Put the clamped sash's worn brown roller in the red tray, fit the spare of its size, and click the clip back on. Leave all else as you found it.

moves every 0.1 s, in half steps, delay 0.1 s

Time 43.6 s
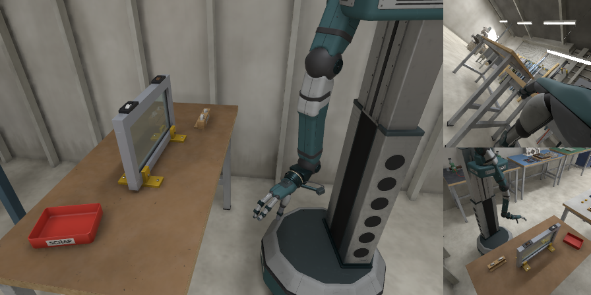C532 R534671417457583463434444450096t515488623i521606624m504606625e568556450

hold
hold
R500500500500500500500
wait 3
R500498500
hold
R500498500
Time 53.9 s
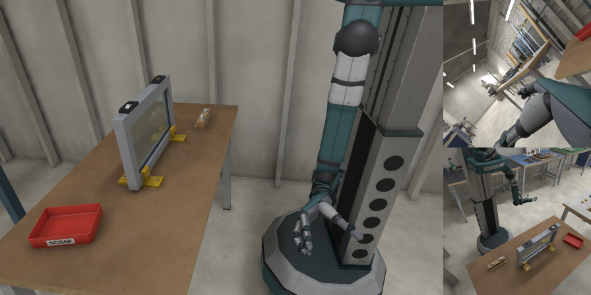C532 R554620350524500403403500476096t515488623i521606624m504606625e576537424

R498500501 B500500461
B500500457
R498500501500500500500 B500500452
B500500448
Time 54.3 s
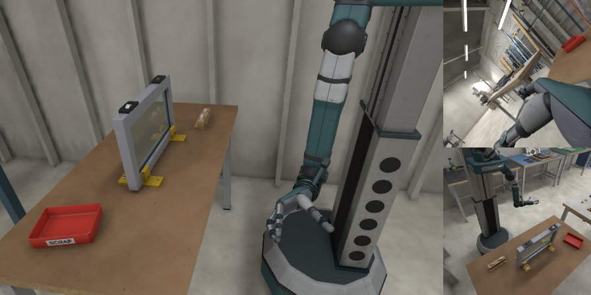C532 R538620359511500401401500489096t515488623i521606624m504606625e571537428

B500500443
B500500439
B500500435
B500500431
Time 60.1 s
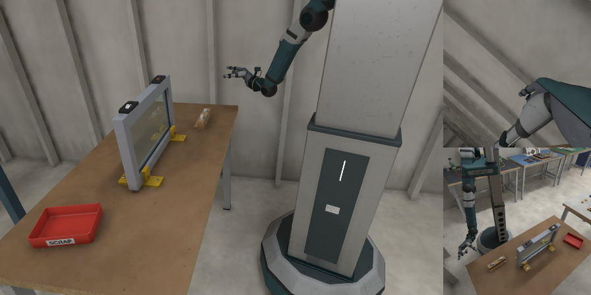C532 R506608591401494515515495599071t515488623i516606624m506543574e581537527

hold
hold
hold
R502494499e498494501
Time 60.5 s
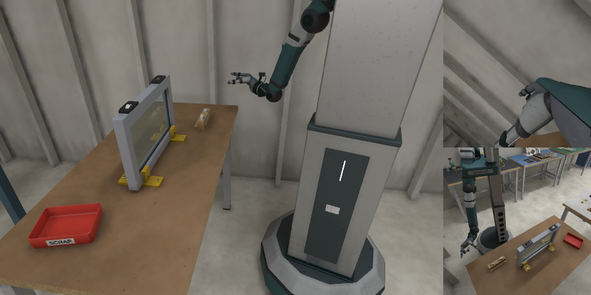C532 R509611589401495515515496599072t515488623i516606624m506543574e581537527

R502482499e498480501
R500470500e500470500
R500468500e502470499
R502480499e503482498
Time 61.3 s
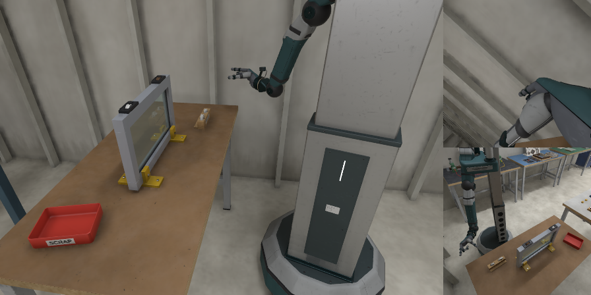C532 R509605589401495515515496599072t515488623i516606624m506543574e582531527

hold
R495492506501500502500
R476464528506500505500
R451426552513500511500
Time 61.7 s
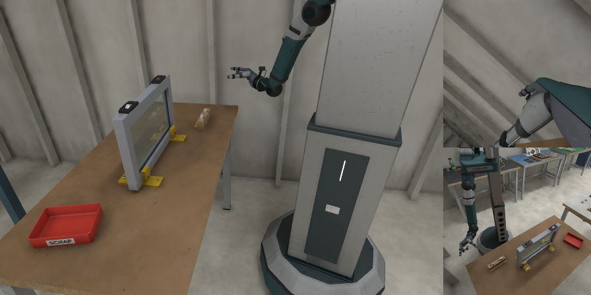C532 R508603590401494515515496599072t515488623i516606624m506543574e582531527

R438402565515500514500
R500500500500500500500
hold
hold
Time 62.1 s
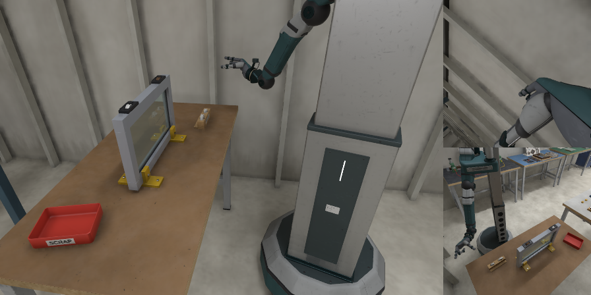C532 R503597595402490515515492599071t515488623i516606624m506543574e581531527

hold
hold
R498500501
R495494506
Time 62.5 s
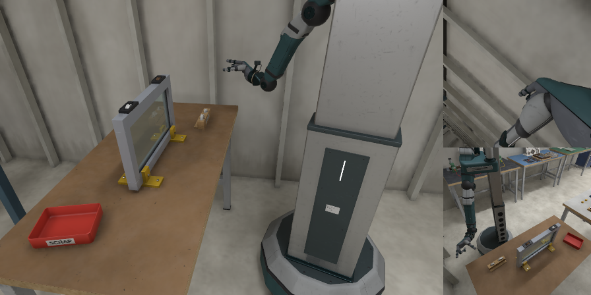C532 R503597595402490515516492598071t515488623i516606624m506543574e582531527

R489488513
R486486515
R488488514
R487488512
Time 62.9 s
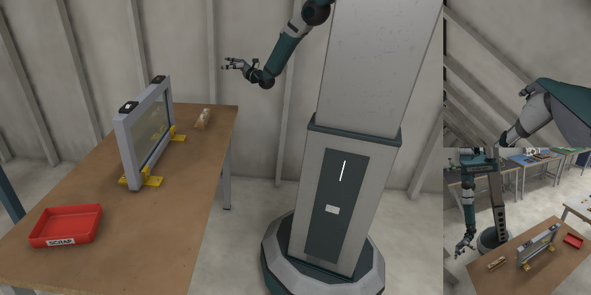C532 R501594597402490515516492598071t515488623i516606624m506543574e581531527

R489486513
R489486513
R489488513
R491492509
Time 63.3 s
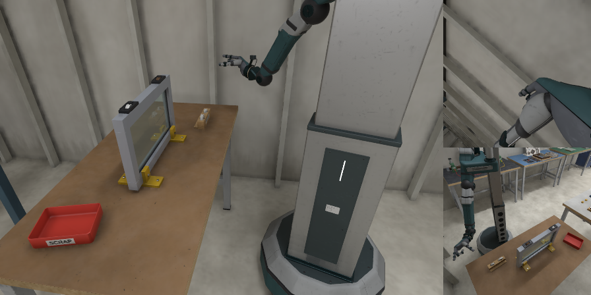C532 R498591600402490515516492598071t515488623i516606624m506543574e580530528

R495496504
R498496501
hold
hold
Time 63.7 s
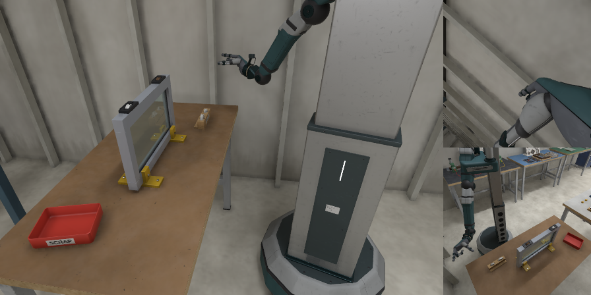C532 R497590601402490515515492598071t515488623i516606624m506543574e581530528

hold
R496494505
R500500500
hold
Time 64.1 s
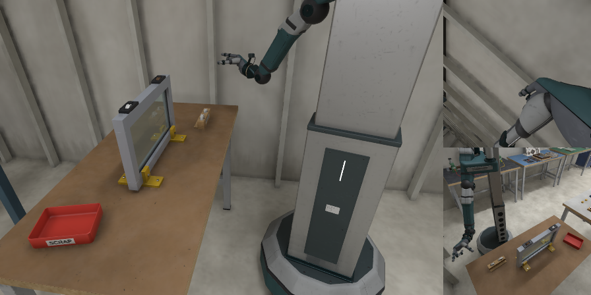C532 R497590601402490515516492598071t515488623i516606624m506543574e580530528

hold
hold
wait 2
R498496501
R496494505
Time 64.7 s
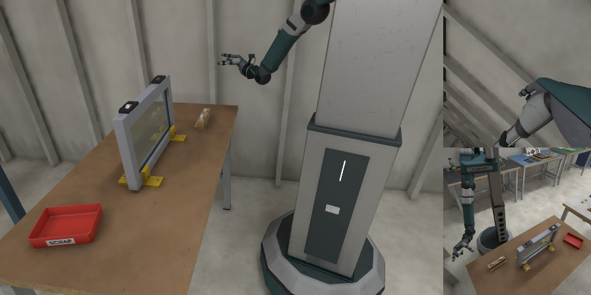C532 R497591601402490515516492598071t515488623i516606624m506543574e581530528

R493492507
R493492507
hold
R498498501
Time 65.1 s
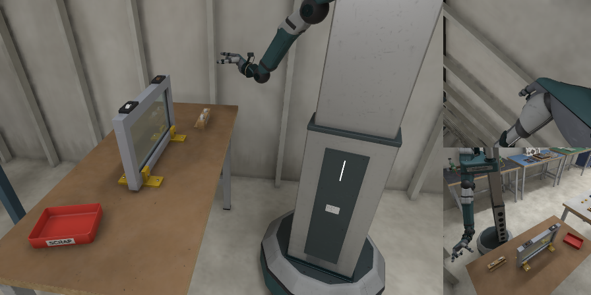C532 R496589602402490515516492598071t515488623i516606624m506543574e580530528

hold
hold
hold
B494500500
B484500500
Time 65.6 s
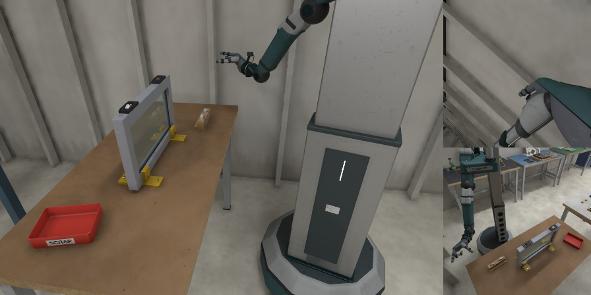C532 R496589602402490515515492598071t515488623i516606624m506543574e580530528

B473500500
B462500500
B453500500
B445500500
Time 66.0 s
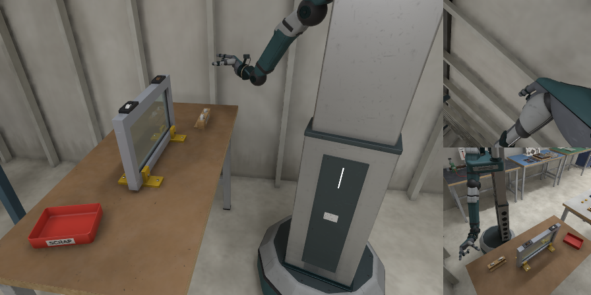C532 R490589591402490515515492599071t515488623i516606624m506543574e575530518

B440500501
B435500501
B433500500
B433500500
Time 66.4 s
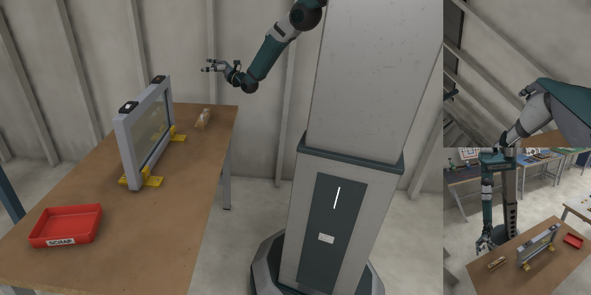C532 R480589570402490514515492599071t515488623i516606624m506543574e564530496

B435500500
B439500501
B445500500
B453500500
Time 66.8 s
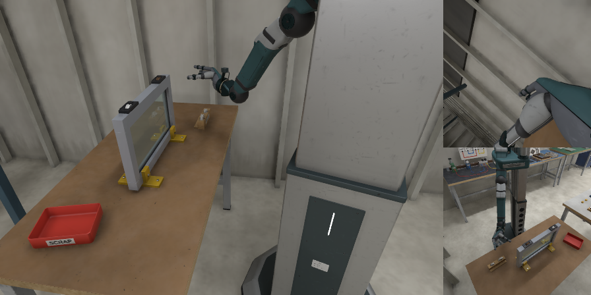C532 R466589542402490514515492599071t515488623i516606624m506543574e552530470

B462500500
B472500501
B484500500
hold
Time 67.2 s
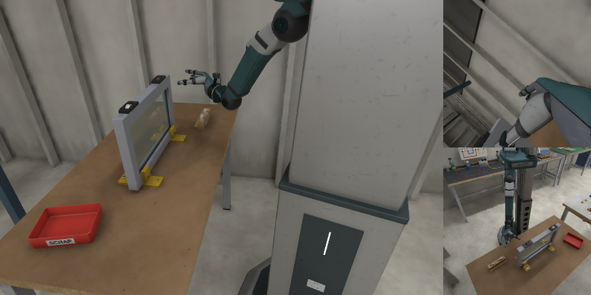C532 R459589528402490514515492599071t515488623i516606624m506543574e544530455

hold
hold
hold
hold
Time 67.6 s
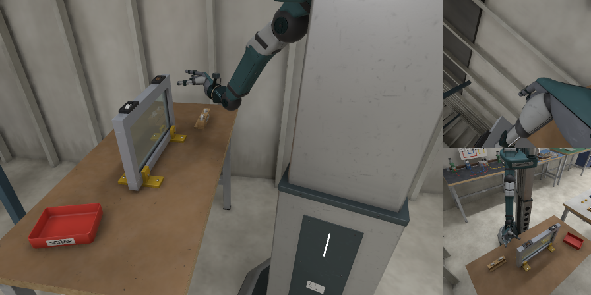C532 R459589529402490515515492599071t515488623i516606624m506543574e544530454

hold
hold
hold
hold
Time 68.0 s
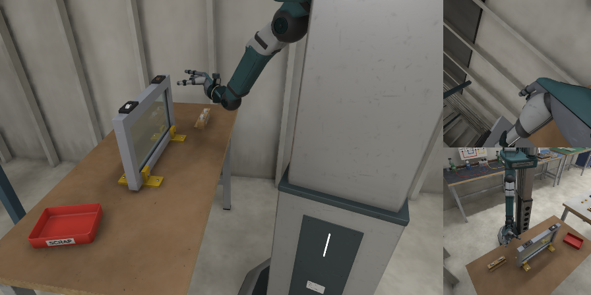C532 R459589528402490514515492599071t515488623i516606624m506543574e544530454

hold
hold
hold
hold
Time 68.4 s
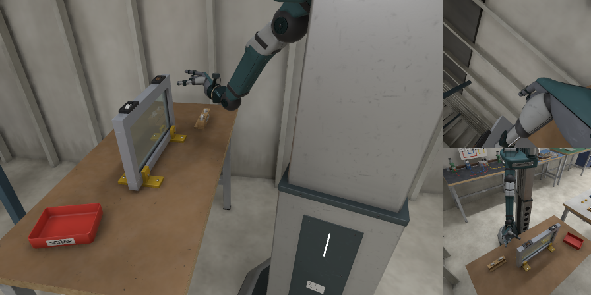C532 R459589528402490514515492599071t515488623i516606624m506543574e544530454

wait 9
R502498503
R502498506
R502498506
R501500502500500500500
